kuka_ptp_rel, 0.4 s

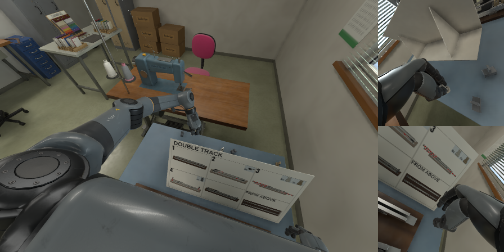R joints -26 116 -72 134 -69 -50 156, 155 -355 129, -1 0 -100, 100 -9 -1, 29, tips 17 24 123, 26 69 125, 6 70 124, -13 40 66. L joints 58 30 -81 37 -59 79 53, 541 122 79, 1 1 -100, 68 73 1, 1, tips 17 -36 123, 24 -53 125, 6 -55 124, -13 -40 64. Torso joints 738. Base. Camera 121 21 743, 56 17 -81, 29 -96 0

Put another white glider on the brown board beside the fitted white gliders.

R: PTP_REL {A1 0.04, A2 -0.22, A3 0.08, A4 -0.12, A5 0.16, A6 0.12, A7 -0.19}
R: GRIP(29.6)
L: PTP_REL {A1 -8.56, A2 24.47, A3 4.38, A4 32.20, A5 4.40, A6 -15.66, A7 22.46}
L: GRIP(0.0)
L: SET_index({index_x 0.0, index_y 1.7, index_z -0.4})
L: SET_middle({middle_x 0.0, middle_y 1.0, middle_z -0.8})
L: SET_ring({ring_x -0.1, ring_y -0.1, ring_z -4.3})
SET_torso({t1 0.8})
